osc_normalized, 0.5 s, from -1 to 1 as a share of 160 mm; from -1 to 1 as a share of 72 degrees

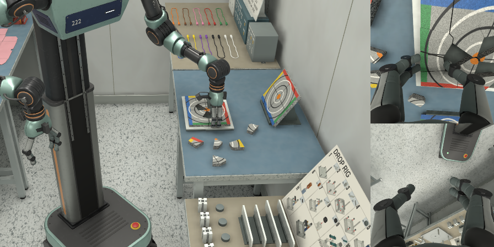R 236 -321 164, 0 2 -100, -19 98 2, 70, tips 0 -44 146, 12 43 147, -12 43 147. L 378 369 32, 1 0 -100, -77 64 -1, 44, tips 0 31 145, 12 -30 147, -12 -31 147. Base. Camera 1314 -834 1111, -54 60 -59, 72 69 4

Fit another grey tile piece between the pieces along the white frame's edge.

[0.000, 0.000, 0.000, 0.000, 0.000, 0.000, -0.12, 0.000, 0.000, 0.000, 0.000, 0.000, 0.000, 0.000, 0.000, 0.000, -0.003, -0.002, 0.025, 0.000, 0.000, 0.000, 0.20, 0.000, 0.085, 0.017, 0.000, -0.071, 0.011, 0.000, -0.072, 0.011, 0.000, 0.000, 0.000]
